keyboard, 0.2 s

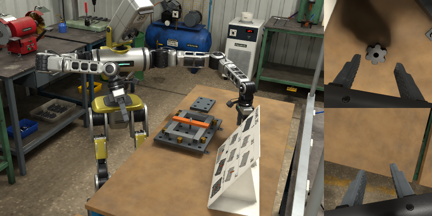R -120 681 1281, 31 88 -36, 11 -41 -90, 42. L 430 835 1526, -1 100 0, -10 0 100, 59. Base. Camera 915, 2 44 90, 100 -4 0

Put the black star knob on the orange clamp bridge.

L> d2 z6
